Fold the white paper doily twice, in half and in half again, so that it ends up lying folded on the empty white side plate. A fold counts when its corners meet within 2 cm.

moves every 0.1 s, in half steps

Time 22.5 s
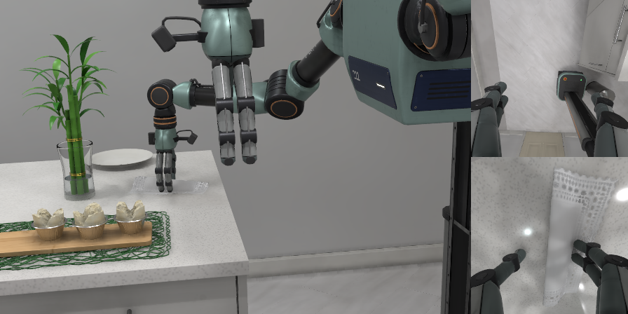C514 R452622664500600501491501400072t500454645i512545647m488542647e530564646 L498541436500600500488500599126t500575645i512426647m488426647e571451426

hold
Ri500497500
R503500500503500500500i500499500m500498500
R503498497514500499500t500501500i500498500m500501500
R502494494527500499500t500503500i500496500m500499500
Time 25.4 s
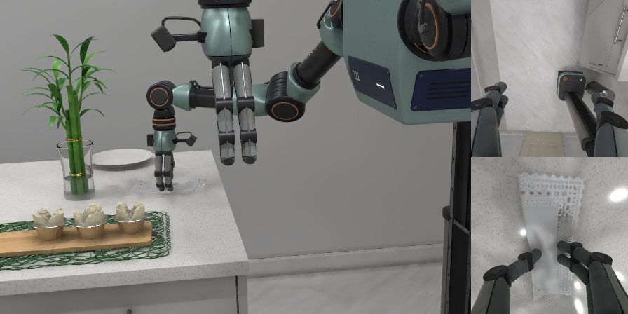C514 R452622659500600498491498400023t500479644i512520646m488519646e530565645 L498541436500600500488500599126t500575645i512426647m488426647e571451426

hold
R503490500503502500500t500501500i500499500m500499500
R503476500506504499500
R502452507
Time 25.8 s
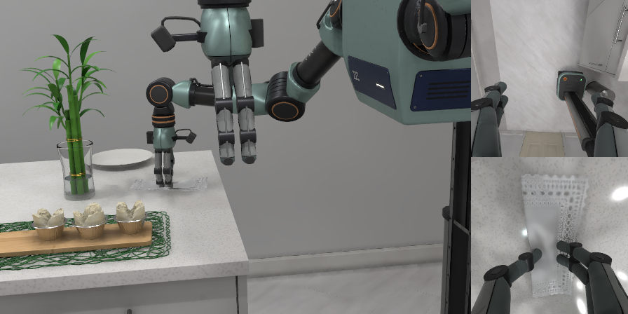C514 R452619659500600500489500401021t500480644i512519646m488518646e530565645 L498541436500600500488500599126t500575645i512426647m488426647e571451426

R503430513500504500500
R507420523500516500500t500498501i500502501m500502501
R510424529500534500500t500496501i500504501m500505501
R506450521500562500500t500486501i500514501m500515501
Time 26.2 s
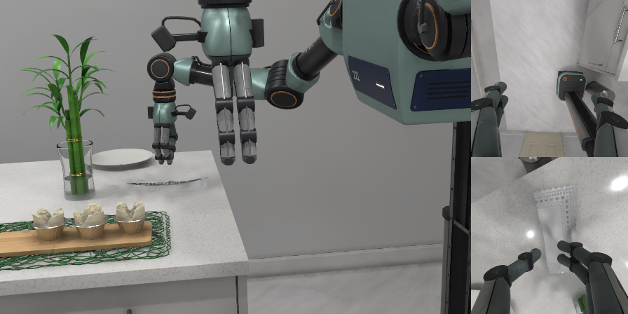C514 R453603664500600500471500404026t500477645i512521647m488521647e531558651 L498541436500600500488500599126t500575645i512426647m488426647e571451426

R504482508498588499500t500495501i500505500m500506500
R503498500498600499500t500490500i500510500m500511500
R501498498500602500500t500497500i500503500m500503500
R501498498500600500500t500489500i500512500m500511500
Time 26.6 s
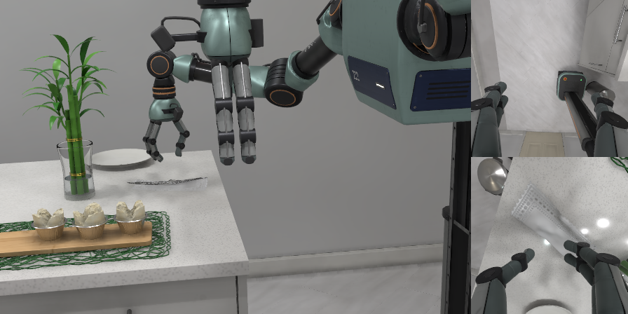C514 R453602664500600500415500448046t500468645i512531647m488531647e531557652 L498541436500600500488500599126t500575645i512426647m488426647e571451426

R503498500500600500500t500497500i500504500m500503500
R504498501498602499500t500490500i500511500m500510500
R503498500499594502500t500485500i500516500m500516500
R503498500500560500500t500477500i500523500m500523500
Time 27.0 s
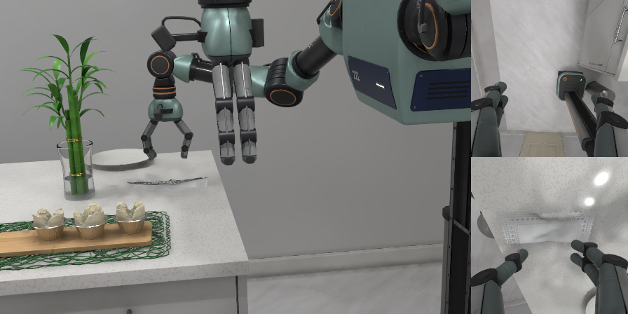C514 R453602664500600500401500515073t500454646i512545647m488545647e531557652 L498541436500600500488500599126t500575645i512426647m488426647e571451426

R504498498500520500500t500473500i500526500m500527500
Rt500475500i500521500m500521500
Rt500483500i500514500m500514500
R503498500500500500500t500493499i500509499m500509499
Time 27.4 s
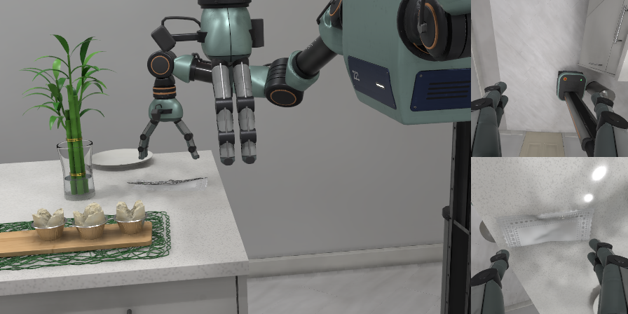C514 R453602664500600500402500519125t500427646i512569647m488569647e531557652 L498541436500600500488500599126t500575645i512426647m488426647e571451426

Rt500498499
R503512500500496500500
R506544499499486502500
R506564499500484503500
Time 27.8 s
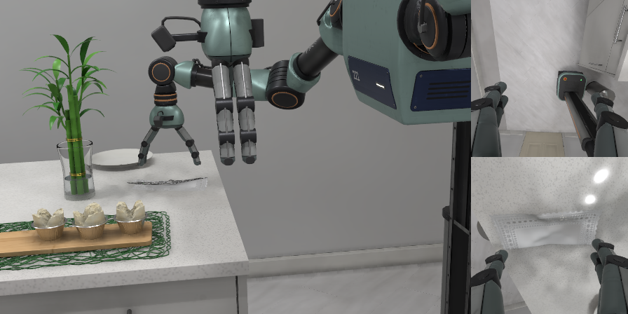C514 R454609664500600500401500513126t500425645i512574647m488574647e531558652 L498541436500600500488500599126t500575645i512426647m488426647e571451426

R506560499
R504548498
R503536497500500500500
R503528497
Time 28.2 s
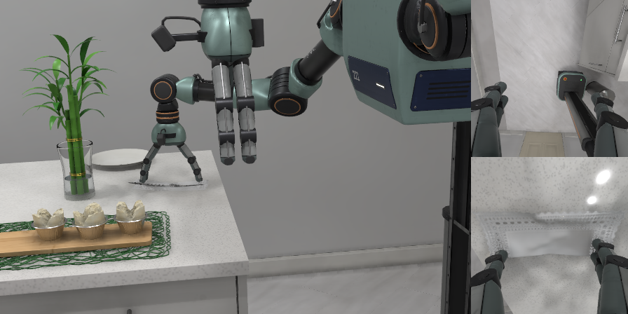C514 R454619664500600500401500511126t500425645i512574647m488574647e532562649 L498541436500600500488500599126t500575645i512426647m488426647e571451426

R500522497
R501518498
R503514500
R503508500
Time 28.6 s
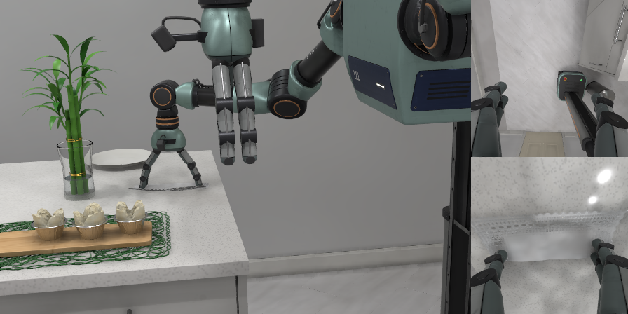C514 R454622664500600500401500511126t500424645i512574647m488574647e532564647 L498541436500600500488500599126t500575645i512426647m488426647e571451426

R503508500t500501501
hold
hold
R503496500
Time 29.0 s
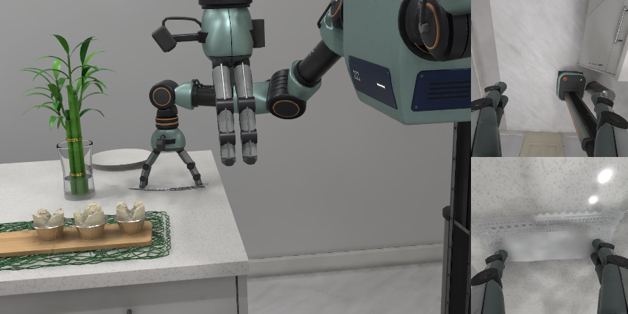C514 R454622664500600500401500511126t500425645i512574647m488574647e531564647 L498541435500600500488500599126t500575645i512426647m488426647e571451426

R504486498
R507474495
R510468490500502500500
R513484487
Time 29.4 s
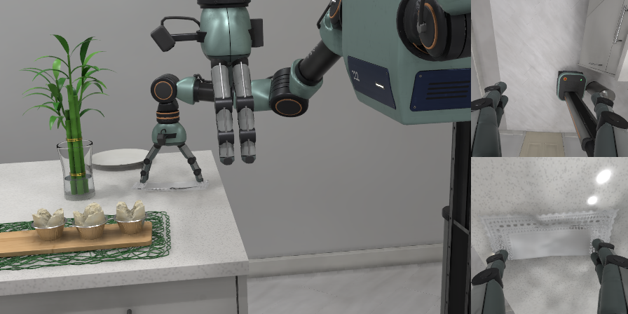C514 R455618663500600500401500512126t500425646i512574647m488574647e533563649 L498541436500600500488500599126t500575645i512426647m488426647e571451426

R510504488499502502500
R506518492
R503522497500500500500
R501520498
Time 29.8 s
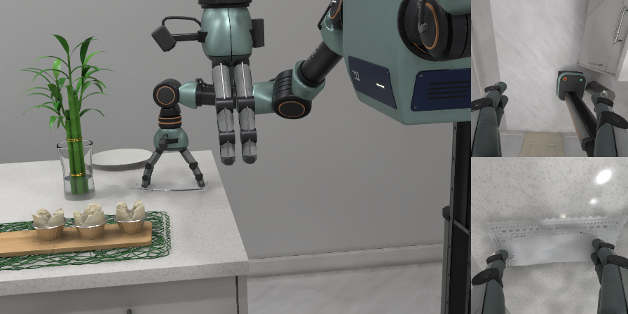C514 R455622661500600500401500512126t500425646i512574647m488574647e534564648 L498541436500600500488500599126t500575645i512426647m488426647e571451426

R503516500t500503500i500497500m500497500
R503510500t500507502i500495502m500495502
R503512500t500514505i500489504m500490504
R503510500t500521506i500484505m500484505
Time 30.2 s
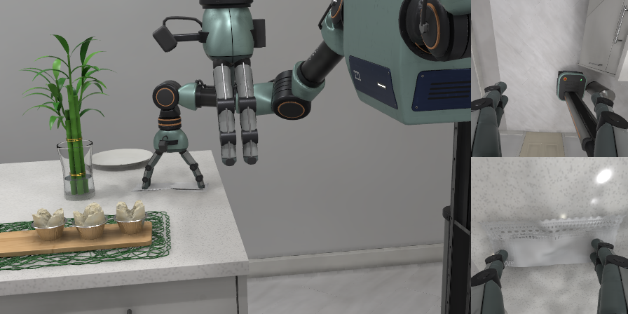C514 R455622661500600500401500512126t500426646i512571647m488572647e534564648 L499541435500600500488500599126t500575645i512426647m488426647e571451426

hold
R502512501
Rt500514503
R502514501t500513502i500493501m500493501
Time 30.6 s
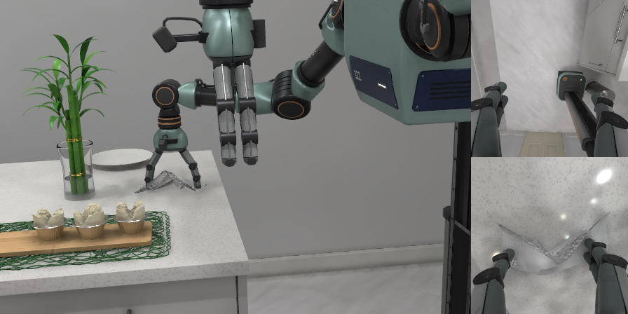C514 R455621661500600500401500512110t500435649i512563650m488563650e533564648 L499541435500600500488500599126t500575645i512426647m488426647e571451426

R504512501t500513502m500493501
Rt500513501i500493500m500492500
R503512503t500512501i500493500m500492500
R502512501t500512500i500493500m500492500
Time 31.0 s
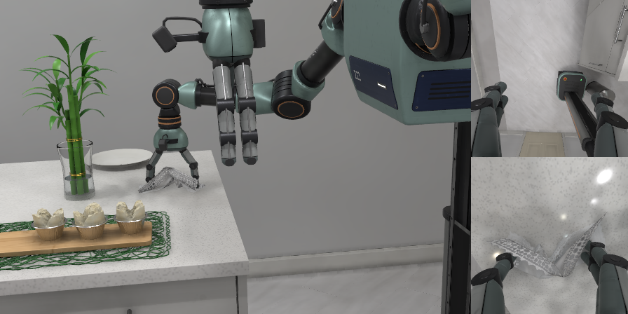C514 R455621661500600500401500512099t500441649i512557650m488558650e533564648 L499541435500600500488500599126t500575645i512426647m488426647e571451426

R502510501t500512500i500492500m500492500
Rt500512499i500492499m500492499
Rt500512499i500492499m500491499
Rt500512499i500492499m500491499
